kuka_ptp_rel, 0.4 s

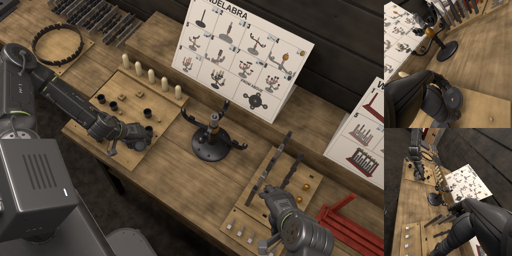R joints -41 118 44 110 130 -51 -35, 471 -225 324, 0 0 -100, 44 90 0, 81, tips 13 -10 103, 18 89 104, 3 89 105, -11 90 102, -24 88 86. L joints 71 75 -120 129 7 -41 80, 368 251 24, 0 0 -100, -96 29 0, 45, tips 13 -10 104, 20 -68 105, 6 -68 105, -8 -34 51, -18 -33 47. Torso joints 786. Base. Camera 188 -290 1190, 28 37 -89, 80 -59 1

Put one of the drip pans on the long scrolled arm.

L: PTP_REL {A1 2.52, A2 2.13, A3 0.33, A4 2.73, A5 4.01, A6 -0.96, A7 -3.54}
L: GRIP(30.2)
L: SET_ring({ring_x 0.1, ring_y 0.1, ring_z -2.3})
L: SET_little({little_x -0.8, little_y -1.1, little_z -2.9})
